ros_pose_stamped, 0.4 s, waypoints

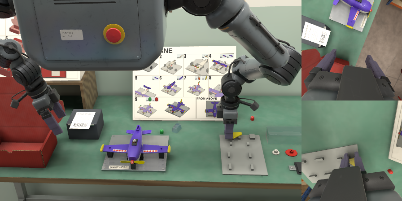R 374 -356 824, 0 0 -100, 100 0 0, 19. L 203 225 983, 6 -34 -94, -98 -18 0, 94. Base. Camera -936 -234 1737, 86 11 -50, 9 -99 -5
right_pose: {position: {x: 0.3739, y: -0.3558, z: 0.8243}, orientation: {x: -0.708, y: -0.706, z: 0.000, w: 0.001}}
right_gripper: {position: 0.0195}
left_pose: {position: {x: 0.2035, y: 0.2249, z: 0.9833}, orientation: {x: 0.755, y: -0.632, z: 0.132, w: 0.113}}
left_gripper: {position: 0.0940}
base: {forward: 0.0000, left: 0.0000, turn_left: 0.000}

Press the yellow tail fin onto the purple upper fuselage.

right_pose: {position: {x: 0.3735, y: -0.3535, z: 0.8557}, orientation: {x: -0.677, y: -0.736, z: 0.016, w: -0.019}}
right_gripper: {position: 0.0000}
left_pose: {position: {x: 0.2277, y: 0.1716, z: 0.9959}, orientation: {x: 0.803, y: -0.578, z: 0.119, w: 0.084}}
left_gripper: {position: 0.0540}
